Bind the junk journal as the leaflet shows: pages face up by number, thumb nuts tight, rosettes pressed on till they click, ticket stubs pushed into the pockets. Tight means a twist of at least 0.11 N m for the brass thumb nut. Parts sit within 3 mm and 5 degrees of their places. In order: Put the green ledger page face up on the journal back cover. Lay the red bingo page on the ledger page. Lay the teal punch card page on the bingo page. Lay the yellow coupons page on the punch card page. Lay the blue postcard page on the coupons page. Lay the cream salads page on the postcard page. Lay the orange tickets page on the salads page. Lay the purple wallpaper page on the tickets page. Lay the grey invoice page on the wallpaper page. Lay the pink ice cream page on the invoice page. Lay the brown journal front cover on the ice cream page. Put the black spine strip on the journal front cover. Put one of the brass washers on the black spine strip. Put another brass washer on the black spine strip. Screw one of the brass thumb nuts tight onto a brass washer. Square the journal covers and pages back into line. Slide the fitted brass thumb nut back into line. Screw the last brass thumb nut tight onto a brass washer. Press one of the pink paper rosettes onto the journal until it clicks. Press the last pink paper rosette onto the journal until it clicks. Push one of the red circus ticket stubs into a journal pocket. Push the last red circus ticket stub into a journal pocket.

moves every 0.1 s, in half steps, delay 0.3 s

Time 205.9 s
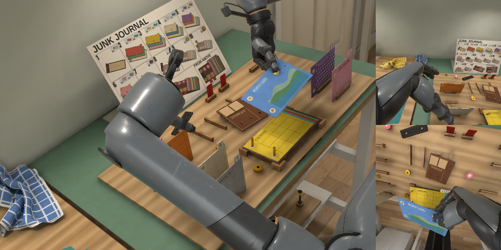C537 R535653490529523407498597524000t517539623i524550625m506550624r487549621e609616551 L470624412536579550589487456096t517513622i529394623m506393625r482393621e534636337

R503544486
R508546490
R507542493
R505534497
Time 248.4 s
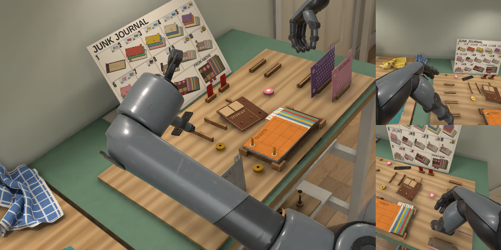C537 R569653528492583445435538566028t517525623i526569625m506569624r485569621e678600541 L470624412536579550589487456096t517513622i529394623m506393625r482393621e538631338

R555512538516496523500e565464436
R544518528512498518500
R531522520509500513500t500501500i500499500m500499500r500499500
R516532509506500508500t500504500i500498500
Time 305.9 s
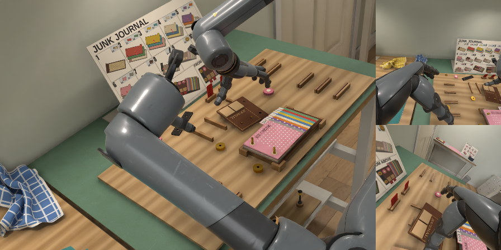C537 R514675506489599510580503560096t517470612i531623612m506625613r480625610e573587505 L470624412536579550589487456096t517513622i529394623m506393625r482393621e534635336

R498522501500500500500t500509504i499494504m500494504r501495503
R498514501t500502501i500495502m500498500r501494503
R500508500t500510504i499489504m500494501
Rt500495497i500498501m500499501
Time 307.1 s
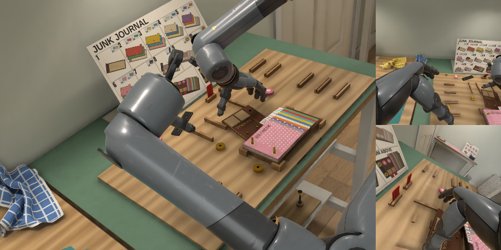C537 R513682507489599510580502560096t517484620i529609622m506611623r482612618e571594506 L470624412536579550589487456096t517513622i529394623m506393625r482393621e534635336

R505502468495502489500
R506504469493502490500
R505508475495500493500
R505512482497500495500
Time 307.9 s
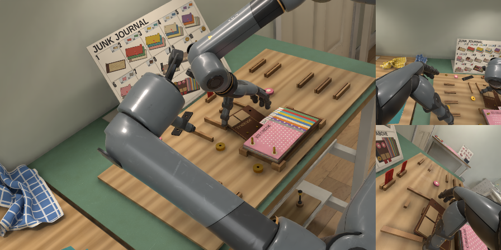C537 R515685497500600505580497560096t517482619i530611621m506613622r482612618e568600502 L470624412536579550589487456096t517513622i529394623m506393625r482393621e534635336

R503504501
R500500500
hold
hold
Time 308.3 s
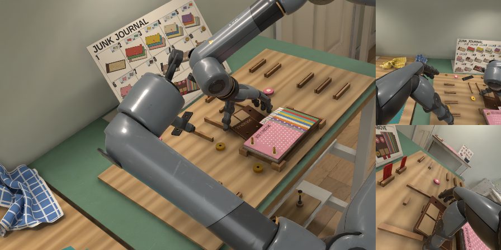C537 R516687497500600505580497560096t517482619i530611621m506613622r482612618e568600502 L470624412536579550589487456096t517513622i529394623m506393625r482393621e534635336

R500500500
R500502500
R502506499
R502508499
R502508499
R502506499
R502504499
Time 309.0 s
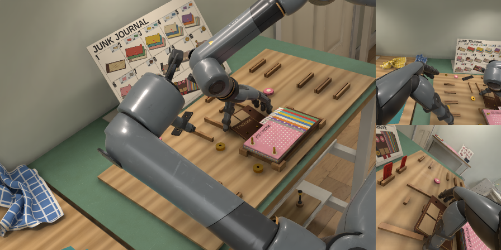C537 R516688496500600505580497560096t517482619i530611621m506613622r482612618e568601502 L470624412536579550589487456096t517513622i529394623m506393625r482393621e534635336

hold
R500502500t500504502i500496502m500496502r500498501
Rt500505502m500498501r500496502
Rt500514504i499491503m500495501
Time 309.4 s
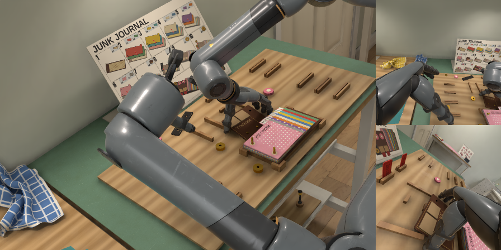C537 R516689496500600505580497560096t517482619i530611621m506613622r482612618e568602502 L470624412536579550589487456096t517513622i529394623m506393625r482393621e534635336

Rt500502501i500498501m500498501r500498501
Rt500497499m500497501r500499501
Rm500496501r500496501
Rt501505501i500496501m500499500r501495501
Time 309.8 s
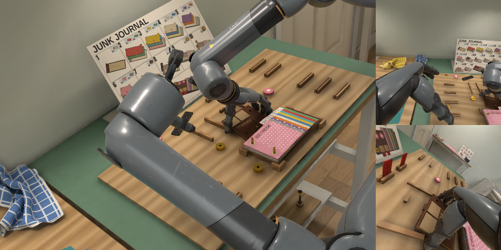C537 R516689496500600505580497560096t516488622i529607623m506609623r482608620e568602502 L470624412536579550589487456096t517513622i529394623m506393625r482393621e534635336

Rt501517504i499490503m500496500
Rt501528505i499484504m500493501r500496501
Rt500529504i499483504m500491501r500495501
Rt500525505i499482505m500489502r500496501
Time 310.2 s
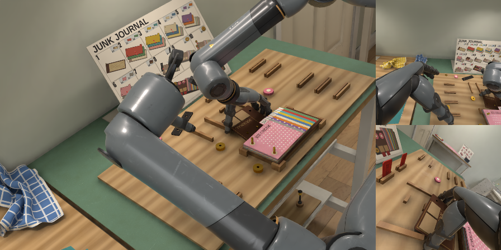C537 R516689496500600505580497560096t517487621i529607623m506607624r482605621e568602502 L470624412536579550589487456096t517513622i529394623m506393625r482393621e534635336

Rt500518504i499486504m500491501r500498500
Rt501513503i499489503m500493501
Rt501515504i499489503m500492501
Rt502525505i499486504m500491501r500497500
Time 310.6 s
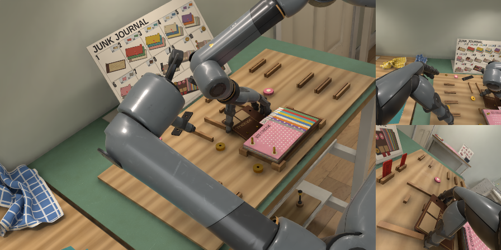C537 R516689496500600505580497560096t516489622i529606623m506606624r482603621e568602502 L470624412536579550589487456096t517513622i529394623m506393625r482393621e534635336

Rt502528505i499485504m500490501
Rt502526505m500491501
Rt502521505i499488503m500492501r500498500
Rt501519504i499489503
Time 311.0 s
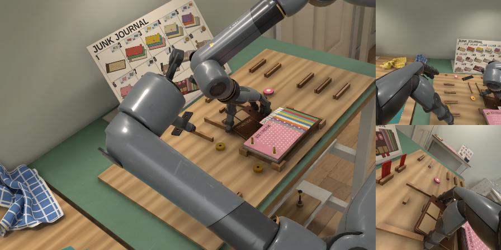C537 R516688496500600505580497559096t516487622i529605624m506605624r483601621e568601502 L471624412536579550589487456096t517513622i529394623m506393625r482393621e534635336

Rt501516504i499490503m500493501
Rt501514504i499492503m500494501r500499500
R497504499t502512503i500493502
R497500499m500495500r500499500
R497498502t502510503
R497494502t501512504i499491503m500494501r500499500
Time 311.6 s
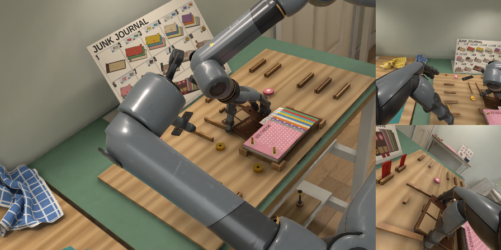C537 R516689496500600505580497560096t516487622i529605624m506605624r483598621e568601502 L471624412536579550589487456096t517513622i529394623m506393625r482393621e534635336

R495492503t501521505i499486503m500491501r500497500
R496492505t501518504i499488503m500493501
R498494504t500511502m500497500
R498494504t500507501i500495500m500498500r500498500
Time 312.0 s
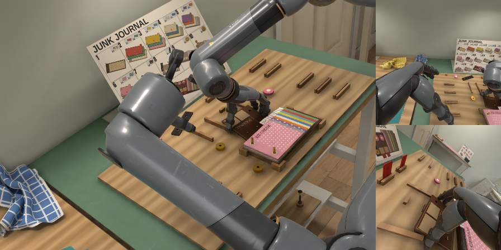C537 R516687496500600505580497560095t517491623i529603625m506602625r483597621e568601502 L470624412536579550589487456096t517513622i529394623m506393625r482393621e534635336

R496492505t500501500i500498500
R493492507t500496499i500501499m500501500
R492496510t500490498i501505499m500505500r499506500
R490498514t500483497i501509499m500507500r499510500
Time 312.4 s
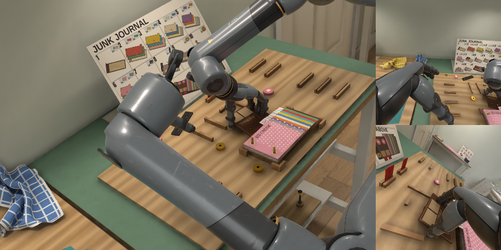C537 R515686497500600505580497560071t517507626i528592626m506597625r483594621e568600502 L470624412536579550589487456096t517513622i529394623m506393625r482393621e534635336

R489496515
R487496513i501506499
R489496512
R492498510
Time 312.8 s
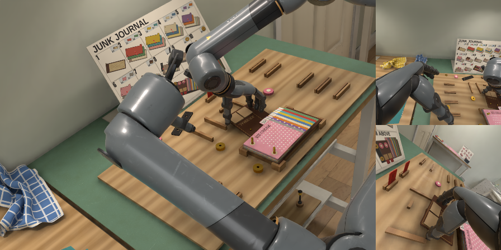C537 R513685500500600505580497560089t517495624i528600625m506602625r483601621e568602502 L470624412536579550589487456096t517513622i529394623m506393625r482393621e534635336

R495500506
R498500504
hold
hold
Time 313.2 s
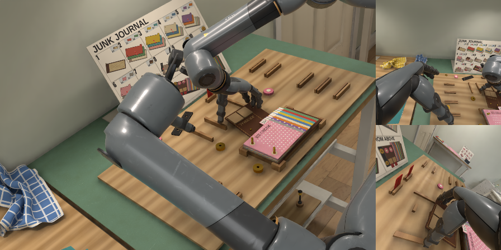C537 R511684502500600505580497560096t517490623i529603624m506603625r482603621e568603502 L470624412536579550589487456096t517513622i529394623m506393625r482393621e534635336

hold
R500498500500498500500
R500494500500496500500
R500490500500490500500
R500486500502484499500
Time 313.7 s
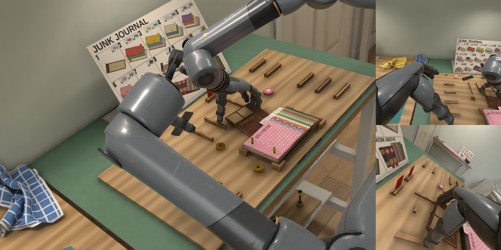C537 R510684502500600505580497560096t517490623i529604624m506603625r482603621e568603502 L470624412536579550589487456096t517513622i529394623m506393625r482393621e534635336

R500482500503478501500
R502478499503472501500
R503480501502470499500e510470510
R504484499502468499500
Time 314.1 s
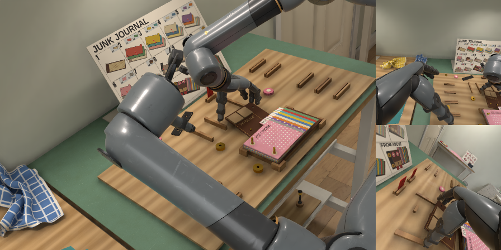C537 R510681503499600506572496569096t517490623i529604624m506604625r482603621e569599502 L470624412536579550589487456096t517513622i529394623m506393625r482393621e534635336

R504488499502468499500
R504492499502466499500
R506494501502466499500
R507496500502466499500
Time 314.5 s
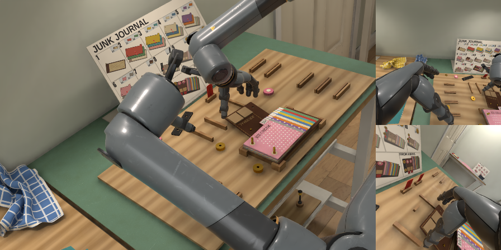C537 R511677503498600507551495586096t517490623i529604624m506604625r482603621e571592504 L470624412536579550589487456096t517513622i529394623m506393625r482393621e534635336

R507496500503466501500
R509496499503466498500
R507496500503466498500
R506496498502466499500
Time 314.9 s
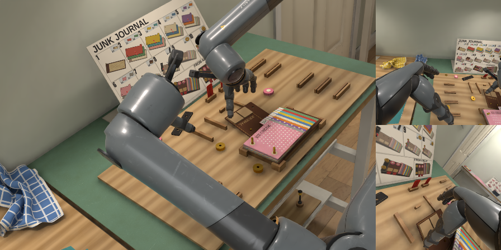C537 R512677503497600508530493595096t517490623i529604624m506604625r482603621e574585505 L470624412536579550589487456096t517513622i529394623m506393625r482393621e534635336

R507496500502466499500
R507496500502466499500
R507496500503466501500
R507496500503466501500
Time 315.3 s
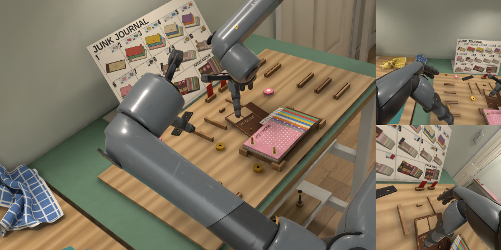C537 R513676503496600509504491600096t517490623i529604624m506604625r482603621e577580507 L470624412536579550589487456096t517513622i529394623m506393625r482393621e534635336

R507496500502466499500
R507496500502466499500
R507496500502466499500
R507496500502466499500
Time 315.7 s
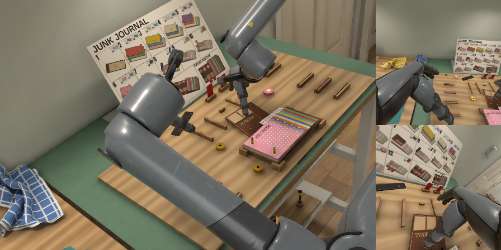C537 R514675503494599509478490597096t517490623i529604624m506604625r482603621e581575509 L470624412536579550589487456096t517513622i529394623m506393625r482393621e534635336

R507496500502468499500
R506496501502470499500
R506498501502474499500
R506500501502480499500
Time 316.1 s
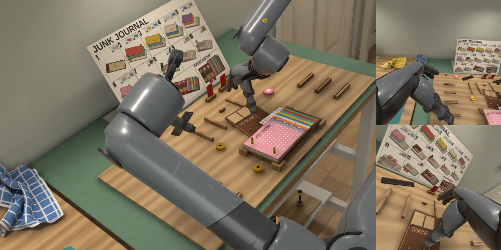C537 R516674502492599509452488587096t517490623i529604624m506604625r482603621e586571513 L470624412536579550589487456096t517513622i529394623m506393625r482393621e534635336

R503498501501486502500
R501498502500492500500
hold
R500500500500500500500
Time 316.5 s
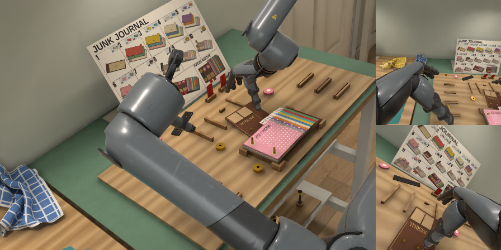C537 R516674503491599509441488579096t517490623i529604624m506604625r482603621e589569515 L470624412536579550589487456096t517513622i529394623m506393625r482393621e534635336

hold
hold
hold
Rm500494500r500499500
Rt500499500i500501500m500471494r502482500
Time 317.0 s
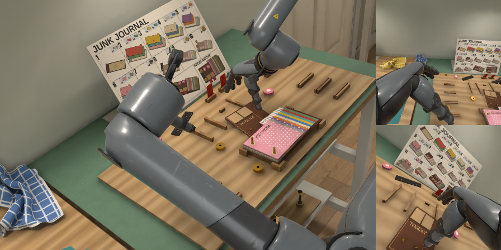C537 R516674503491599509439488579096t517490623i529604624m506604625r482603621e589569515 L470624412536579550589487456096t517513622i529394623m506393625r482393621e534635336

Rt500498499m500448474r504451486
Rt500498499i500501499m500451457r504442461
Rm500472462r503459449
Rm500491479r501484461
Rm500497493
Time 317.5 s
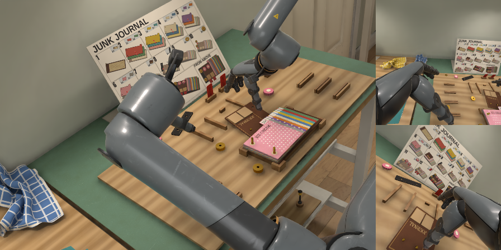C537 R516674503491599509439488579078t517488622i529603624m506561610r485568615e589569515 L470624412536579550589487456096t517513622i529394623m506393625r482393621e534635336

Rm500499494r500500494
Rt500502501i500502500
R501502502t500501501i500503499
R501504502t500507502i500499500
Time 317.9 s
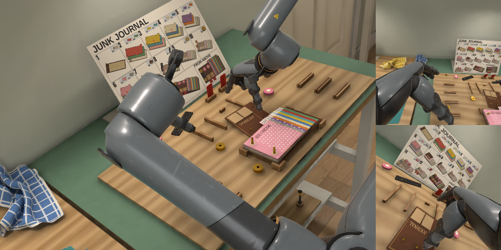C537 R516674503491599509439488579068t517488622i529601625m506544579r487540568e589569515 L470624412536579550589487456096t517513622i529394623m506393625r482393621e534635336

R500508500t500507502i500496501
R500512500t500515503i499488503m500500498r500500498
R499514503t500505500i500496500m500499500r500499500e494504492
R499516503t499504499i499493499m500500501r500500501
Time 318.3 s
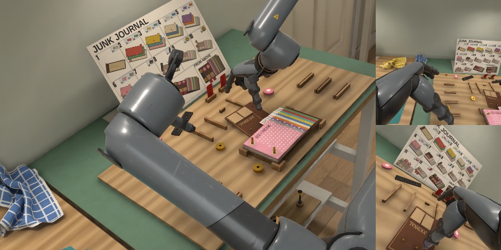C537 R517674503491599509439488579065t517491623i529602625m506544575r487540567e589569515 L470624412536579550589487456096t517513622i529394623m506393625r482393621e534635336

R500516500t500504496i500495497m500500501r500500501
R500516500t500509491i500492493
R498514501t500512486i499489486
R498512501t500511487i499489486
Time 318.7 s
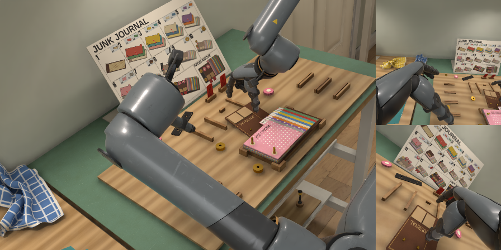C537 R516678503491599509439488579051t517500624i528592625m506544575r487540567e587571514 L470624412536579550589487456096t517513622i529394623m506393625r482393621e534635336

R498510501t500507495i500494496
Rt500510498i499491498m500500498r500500498
R501502502t500501498i500498498m500500499r500500499
Rt500502499i500497498
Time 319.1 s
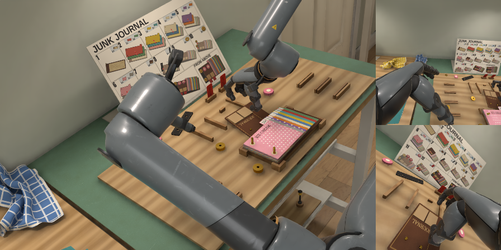C537 R516681503491599509439488579030t517514610i527578611m506544575r487540567e586572513 L470624412536579550589487456096t517513622i529394623m506393625r482393621e534635336

Rt500498498i500502498m500500501r500500501
R500500500
hold
R500502500500502500500
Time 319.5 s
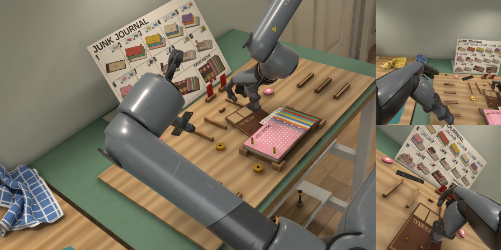C537 R516681503491599509439488579024t517518608i526574609m506544575r487540566e586573514 L470624412536579550589487456096t517513622i529394623m506393625r482393621e534635336

R500502500499504498500t500499500i500501500
R500506500495508496500
R498508501492510496500t500498500i500502500
R498510504492512496500
R498510504494514495500
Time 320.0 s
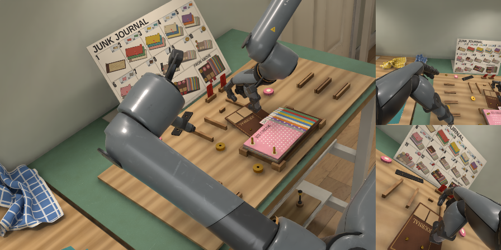C537 R516682503494600507443491582026t517517608i527575609m506544575r487540566e585573514 L470624412536579550589487456096t517513622i529394623m506393625r482393621e534635336

R498512501494514495500i500501500
R498510501492514496500t500499500
R498512501493512497500
R499514503496508498500
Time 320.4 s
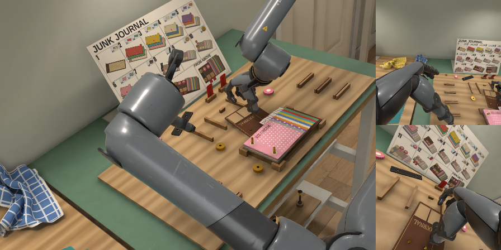C537 R516684504497600503450496587028t517516608i527577609m506544575r487540566e584577515 L470624412536579550589487456096t517513622i529394623m506393625r482393621e534635336

R499514503
R499514503
R498512501
R500508500
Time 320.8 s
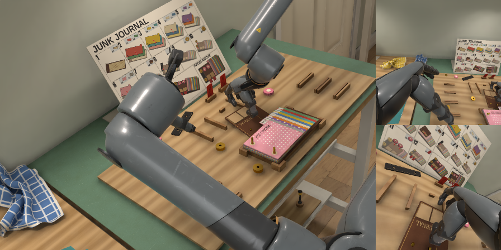C537 R516687504499600499456500590029t517515608i527577609m506544575r487540566e582580516 L470624412536579550589487456096t517513622i529394623m506393625r482393621e534635336

hold
hold
hold
R500500500
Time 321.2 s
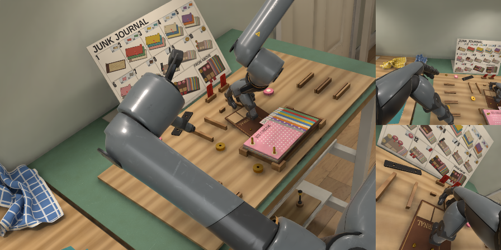C537 R515689504499600500456500590029t517515608i527577609m506544575r487540566e582581516 L470624412536579550589487456096t517513622i529394623m506393625r482393621e534635336

R500502500
R500506500
R500508500
R500506500
R500504500
Rt501503500i500497500
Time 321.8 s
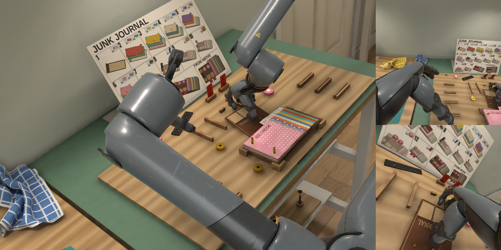C537 R515690504499600500456500590029t517515608i527577609m506544575r487540566e581581516 L470624412536579550589487456096t517513622i529394623m506393625r482393621e534635336

Rt500505500i499495500
hold
Rt500504500i500495500
Ri500500499
Rt500503500
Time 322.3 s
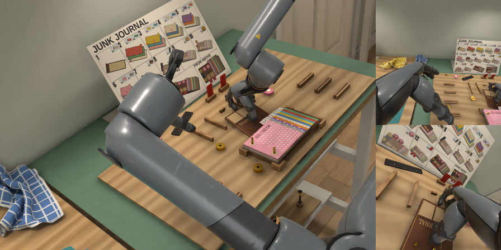C537 R515690504499600499456500590025t517518607i526574609m506544575r487540566e581582516 L470624412536579550589487456096t517513622i529394623m506393625r482393621e534635336

Rt500499500i500498499
Rt500501500i499494499m500500498r500500499
Rm500500497r500500497
Rt501502500
R500502500t501503500m500500497r500500497
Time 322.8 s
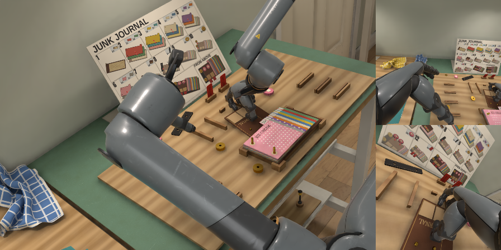C537 R515691504499600499456500590022t517520607i526573609m506544574r487540566e581582516 L470624412536579550589487456096t517513622i529394623m506393625r482393621e534635336

R498502501
R498500504m500500498r500501499
R496498505
R495496506
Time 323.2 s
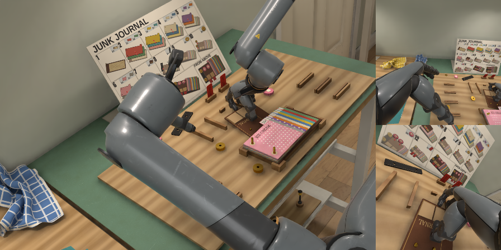C537 R515690504499600499455500590021t517520607i526572609m506544570r487540563e581582516 L471624412536579550589487456096t517513622i529394623m506393625r482393621e534635336

R493496507
R492494510t500504499i500496500r500500499
R492494510
R492494510t500505499i500495499m500500499
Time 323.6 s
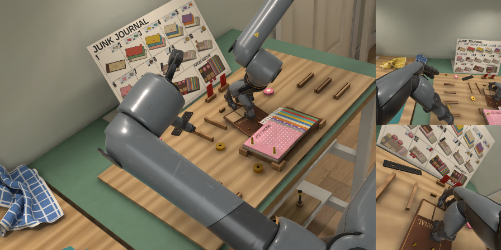C537 R514690505499600500456500590021t517520608i526571608m506544570r487541562e581582517 L470624412536579550589487456096t517513622i529394623m506393625r482393621e534635336

R492494510t500506498i499494498m500500498r500500499
R494494509
Rt501507498i499492497m500500498r500501498
R498498501
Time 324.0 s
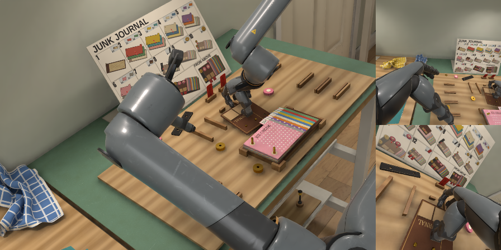C537 R512688508499600500456500590020t517521608i526570609m506544568r487541561e582582518 L470624412536579550589487456096t517513622i529394623m506393625r482393621e534635336

Rt501509498i499491497m500500498r500501498
hold
Rt502510497i499490497m500501498r500500498
hold
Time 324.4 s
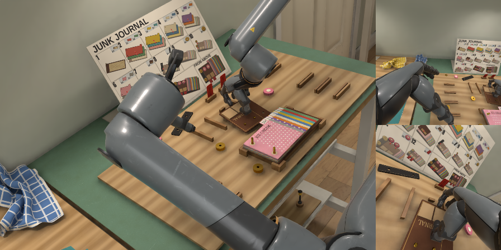C537 R512688508499600500456500590020t516521608i526570609m506544567r487542559e582582518 L470624412536579550589487456096t517513622i529394623m506393625r482393621e534635336

R500498500
R500496500
R498492501
R499490503i499490496m500500499r500501499
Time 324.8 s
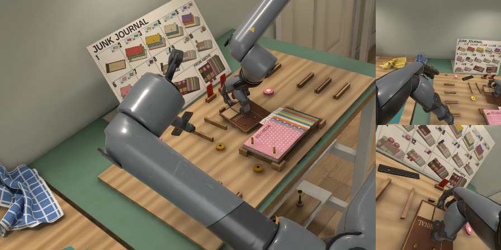C537 R512688508499600500456500590020t516521608i526570610m506545565r487542557e582582518 L470624412536579550589487456096t517513622i529394623m506393625r482393621e534635336

R498486504
R497482502
R497480502
R497478502499502498500
